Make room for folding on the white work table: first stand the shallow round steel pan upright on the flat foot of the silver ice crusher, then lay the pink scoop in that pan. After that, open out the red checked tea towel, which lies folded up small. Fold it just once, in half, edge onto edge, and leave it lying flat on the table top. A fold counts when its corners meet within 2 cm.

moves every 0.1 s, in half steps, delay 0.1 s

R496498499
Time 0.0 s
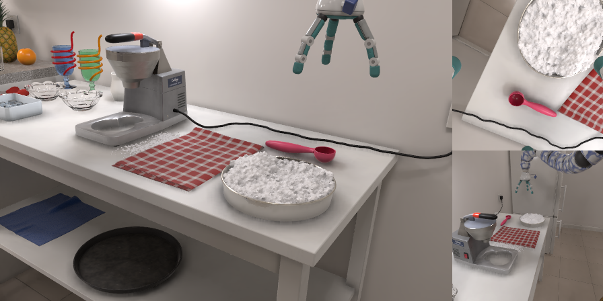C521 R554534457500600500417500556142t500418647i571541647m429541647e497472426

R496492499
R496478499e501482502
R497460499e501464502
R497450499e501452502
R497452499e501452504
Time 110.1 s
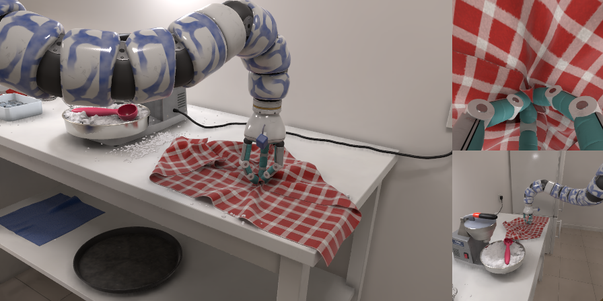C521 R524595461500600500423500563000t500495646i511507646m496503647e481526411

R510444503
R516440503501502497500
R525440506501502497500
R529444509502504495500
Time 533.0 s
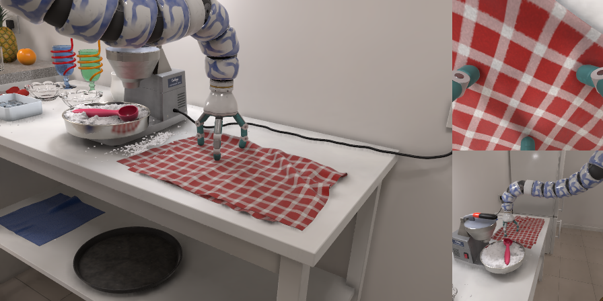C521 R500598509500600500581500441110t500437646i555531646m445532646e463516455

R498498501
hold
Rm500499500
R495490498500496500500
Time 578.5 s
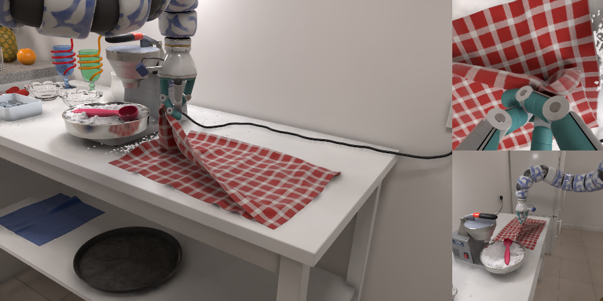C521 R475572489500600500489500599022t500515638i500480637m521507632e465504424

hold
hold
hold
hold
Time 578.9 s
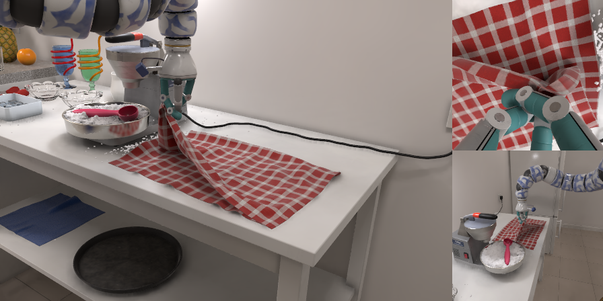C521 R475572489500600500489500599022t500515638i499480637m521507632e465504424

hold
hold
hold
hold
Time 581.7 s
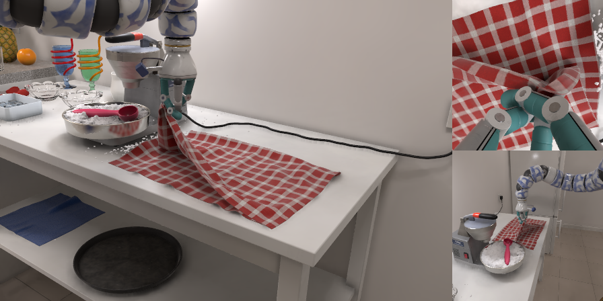C521 R475572489500600500489500599023t500515638i499480636m522506632e465504424

hold
hold
hold
hold
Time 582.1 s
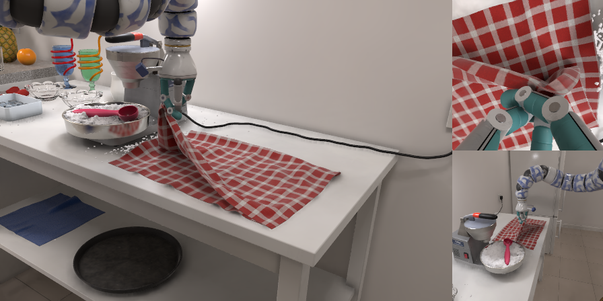C521 R475572489500600500489500599023t500515638i499480636m522506632e465504424

hold
hold
hold
R485498505
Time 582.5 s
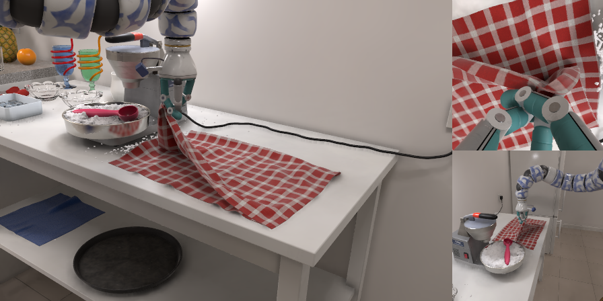C521 R475572489500600500489500599023t500515638i499480636m522506632e465504424

R472500510
R460506507500500494500m506478485
R458512500502502487500
R459518491502502482500
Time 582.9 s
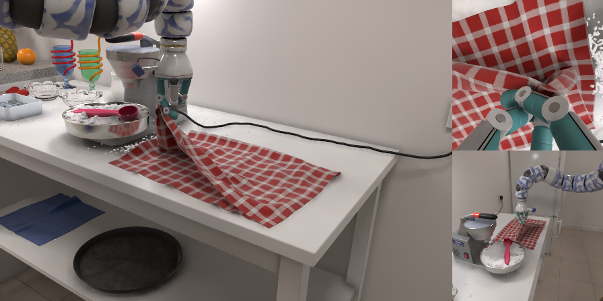C521 R471572490501600499490501599023t500515637i499480636m522506632e462505425

R461522486502504480500
R464524483502504480500
R462526483500502481500e470506481
R462524483502502480500
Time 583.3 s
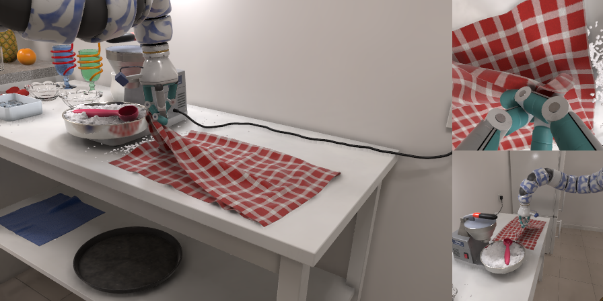C521 R465577487514599500492501600023t500515638i498480636m522506632e457507421

R463522485502502480500
R465522485502504480500
R469522483500504483500i471503477
R470520487500504483500
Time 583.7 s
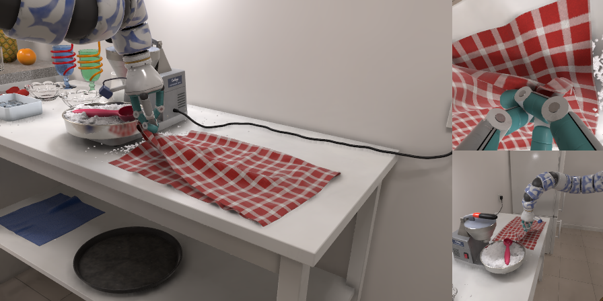C521 R460580485524597501493501600024t500516637i499480636m522506631e451509419

R473518488500504483500e466522495
R471518489500504483500e459530493
R473520488501504485500e459536491
R473520488503504484500
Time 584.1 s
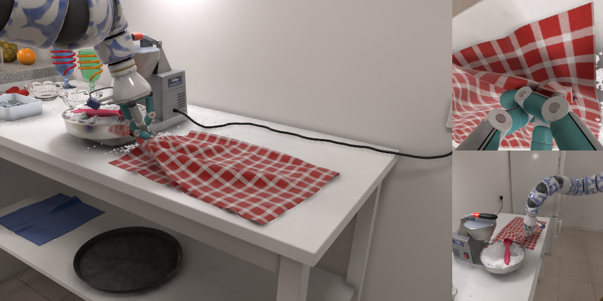C521 R456584483533594500495501600024t500516638i498480636m522506631e445513418

R473518490503504484500
R471518489503504484500
R473520488501504485500
R473522488502504487500
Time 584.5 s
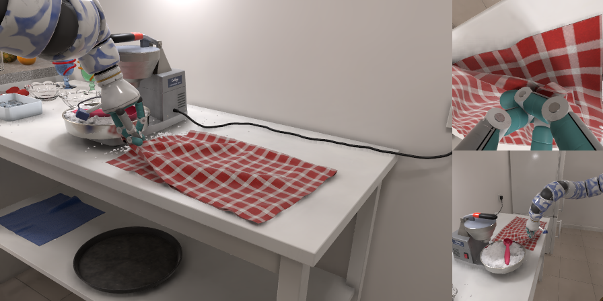C521 R452587481542591501498500600024t500516637i498479636m522506631e441516418

R476522491502504487500
R476522491502504489500t500512488
R478520491502504489500
hold
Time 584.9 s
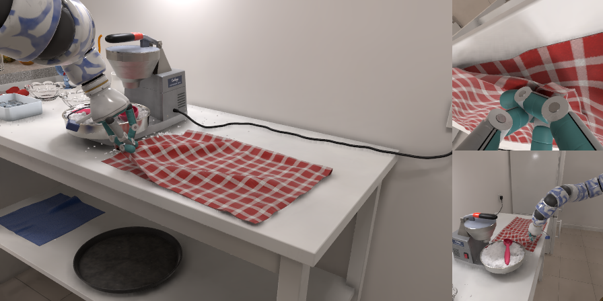C521 R449591479548588501500498600024t500516637i498480636m523506631e437519418

R490506495
hold
R497500499
Rt500513487
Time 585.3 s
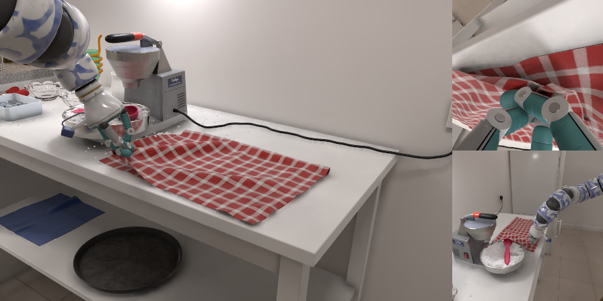C521 R448592479550587501501498600024t500515638i498479636m523506631e436520418

hold
Rt500512488
hold
hold
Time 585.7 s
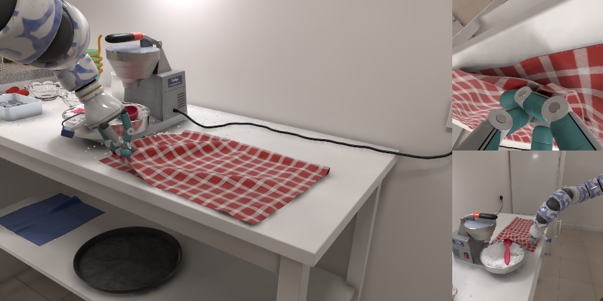C521 R448592479550587501501498600024t500516637i498479636m523506631e436520418

hold
hold
hold
hold
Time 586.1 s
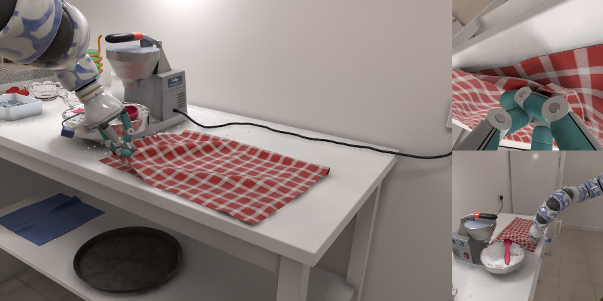C521 R448592479550587501501498600024t500515638i498480636m523506631e436520418

hold
hold
hold
hold
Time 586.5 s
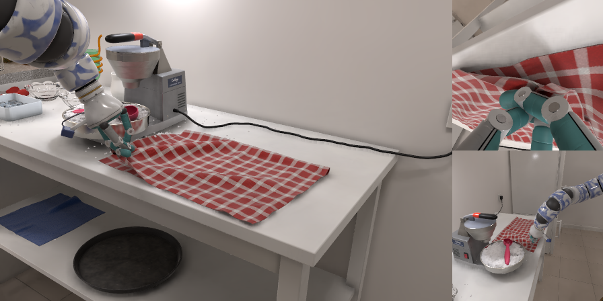C521 R448592479550587501501498600025t500516637i498479635m523506631e436520418

hold
hold
hold
hold
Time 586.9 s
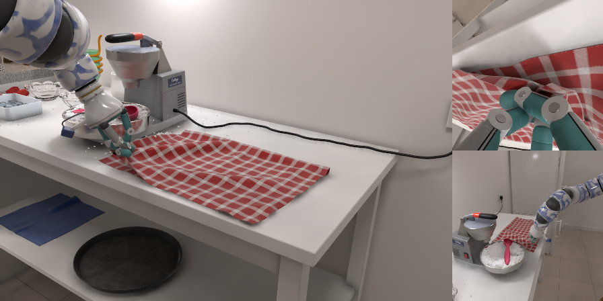C521 R448592479550587501501498600024t500516637i498479635m523506631e436520418

hold
hold
hold
hold
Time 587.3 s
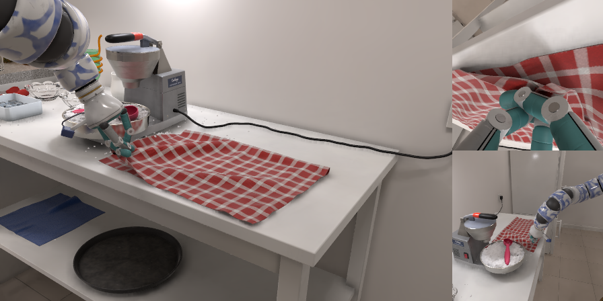C521 R448592479550587501501498600025t500516637i498479635m523506631e436520418

hold
hold
hold
hold
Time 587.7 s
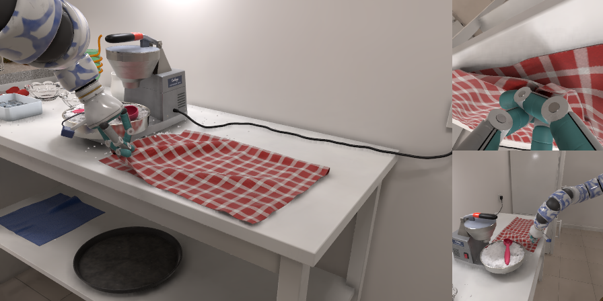C521 R448592479550587501501498600025t500516637i498479635m523506631e436520418

hold
hold
Ri472503478
hold
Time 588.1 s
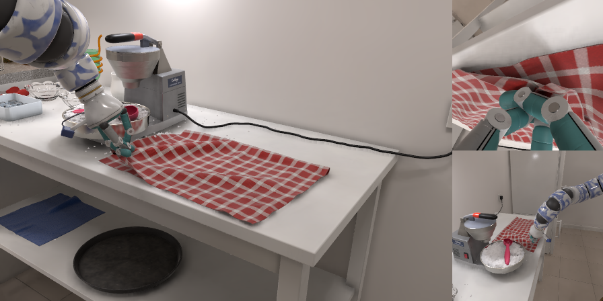C521 R448592479550587501501498600025t500516637i498479635m523506631e436520418

hold
hold
hold
hold
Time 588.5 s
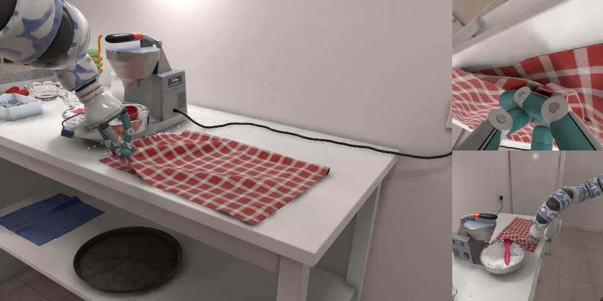C521 R448592479550587501501498600025t500516637i498479635m523506631e436520418

hold
hold
hold
hold
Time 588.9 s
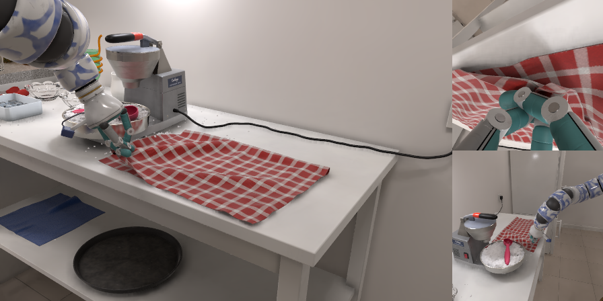C521 R448592479550587501501498600025t500516637i498479635m523506631e436520418

hold
hold
hold
hold
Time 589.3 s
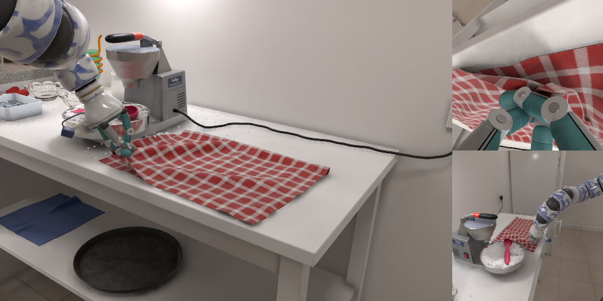C521 R448592479550587501501498600025t500516637i498479635m523505631e436520418

hold
R508490504500500506500
R518480509498498513500
R531468515497496522500
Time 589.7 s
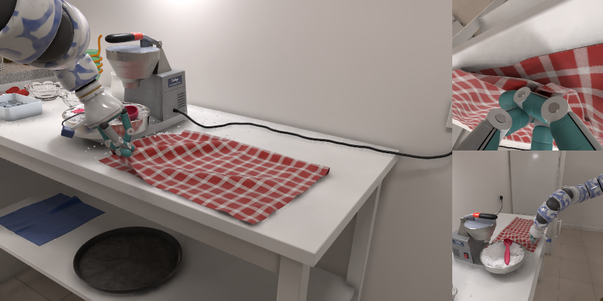C521 R448591479548587501501498600025t500516637i498479635m523505631e437519418

R540462518497494528500
R545458520498494530500
R548456522498492532500e556468502
R547454520498492532500e566456507
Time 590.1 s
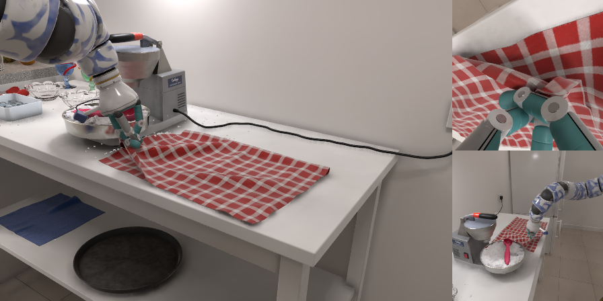C521 R454586482534594500498500600025t500516637i498479635m523505631e444515417

R550450523498492530500e574446512
R554446522497494528500e572448519
R558442522498494526500e566456519
R560442521499494522500e558462520
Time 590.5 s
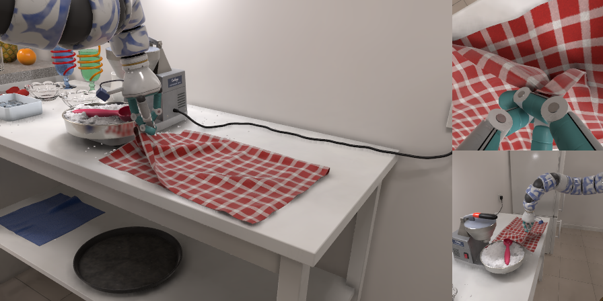C521 R463578485517599500494501600025t500516637i498479635m523505631e456507420

R562444519500496517500
R562444519500496513500
R561444517499498511500m504479487
R559444518499498511500
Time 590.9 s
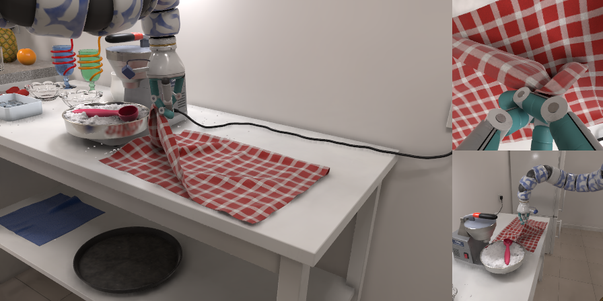C521 R474568489506600500491501600026t500516637i498479635m524505630e464501424

R557446518499498511500
R543454521499498509500
R526460525499498504500e527466529
R505472526e515472531
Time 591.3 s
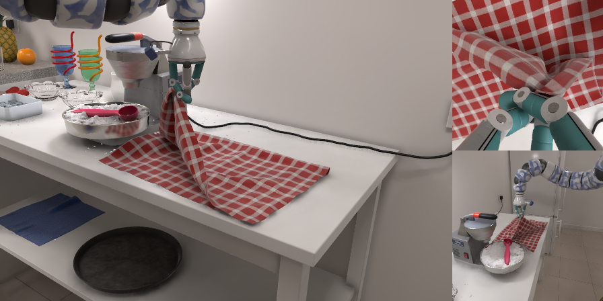C521 R482561492500600500490500599026t500516637i497479635m524505630e470497429

R494478525
R490484520
R493490511500500500500
R495496504i472504479
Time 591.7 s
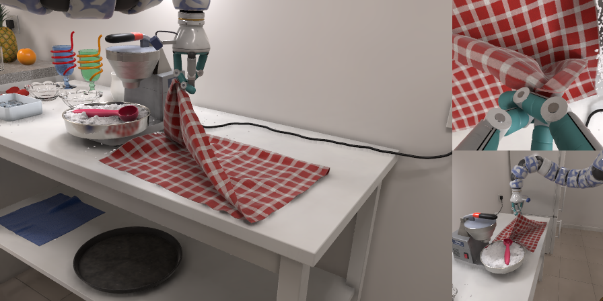C521 R482558496500600499490501599026t500516637i497479635m524505630e471494432

hold
hold
hold
hold
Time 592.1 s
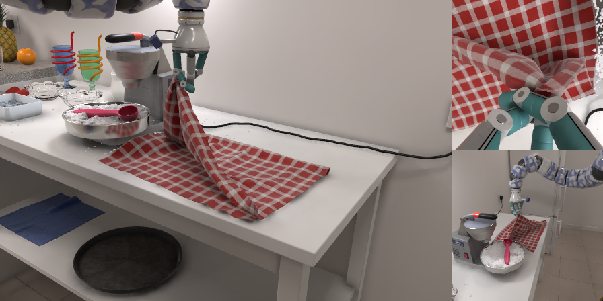C521 R482558496500600499490501599026t500516637i497479635m524505630e471494432

hold
hold
hold
hold
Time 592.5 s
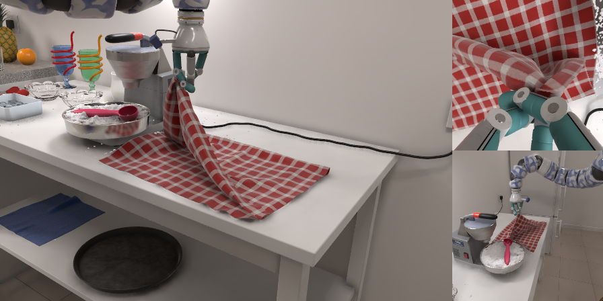C521 R482558496500600499489501599025t500516637i497479635m524505630e471494432

hold
hold
hold
hold
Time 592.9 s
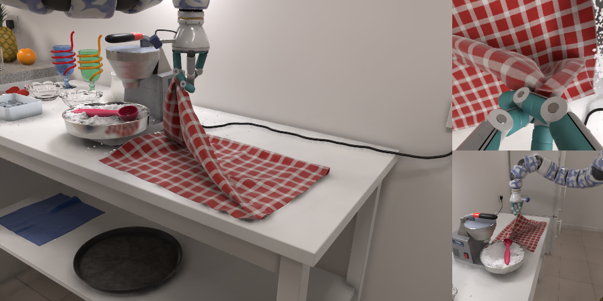C521 R482558496500600499489501599026t500517637i497479635m524505630e471494432

hold
hold
hold
hold
hold
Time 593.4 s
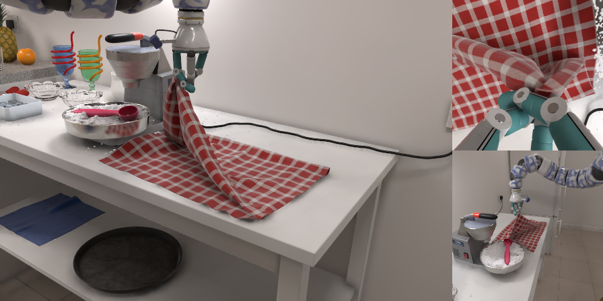C521 R482558496500600499490501599026t500516637i497479635m524505630e471494432

Rm504479487
hold
Rt500511489i472504479
hold
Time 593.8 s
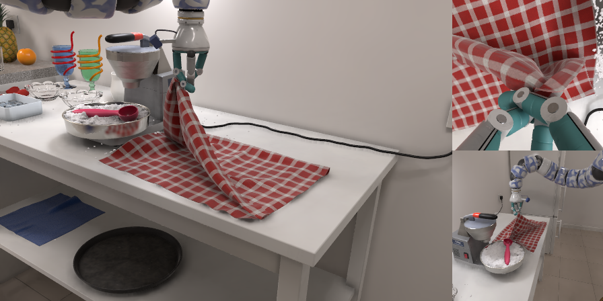C521 R482558496500600499490501599026t500517637i497479635m524505630e471494432

hold
hold
hold
hold
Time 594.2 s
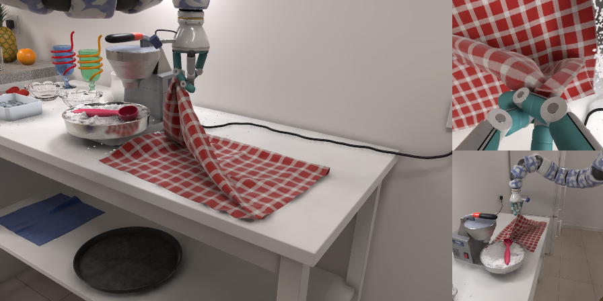C521 R482558496500600499489501599026t500516637i497479635m524505630e471494432

Rt500512488
hold
hold
Rt500511489
hold
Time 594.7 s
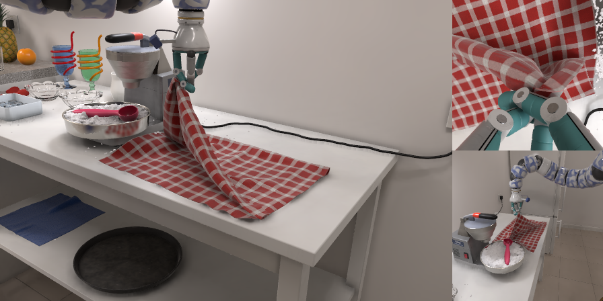C521 R482558496500600499490501599026t500517637i497478635m524505630e471494432

hold
hold
hold
hold
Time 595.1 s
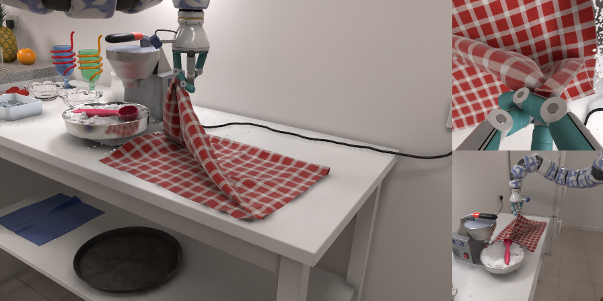C521 R482558496500600499490501599026t500516637i497479635m524505630e471494432

hold
Rt500512488
hold
hold
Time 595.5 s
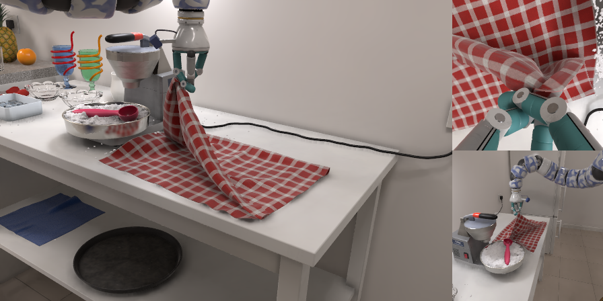C521 R482558496500600499490501599026t500517637i497478634m524505630e471494432

Rt500511489
hold
hold
R487510494501500497500
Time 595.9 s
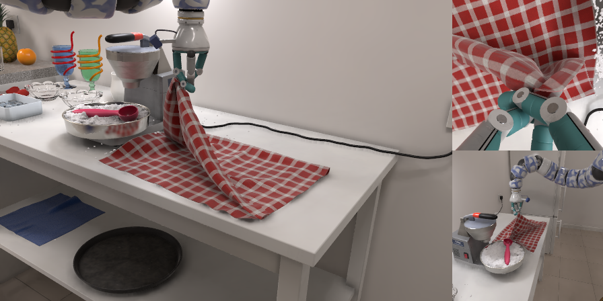C521 R482558496500600499490501599026t500517637i497478634m524505630e471494432

R473524484501500496500
R460540476502502493500
R451550468501502491500
R446554468501502489500t500512488
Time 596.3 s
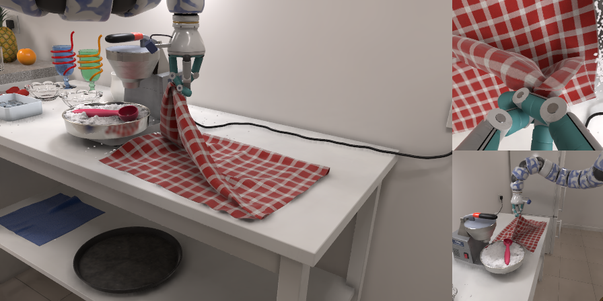C521 R477563493503600500490500600026t500516637i497479634m524505630e467498428

R445552468500502487500
R445550470501502485500
R445548468501504485500t500511489
R446542472502504482500
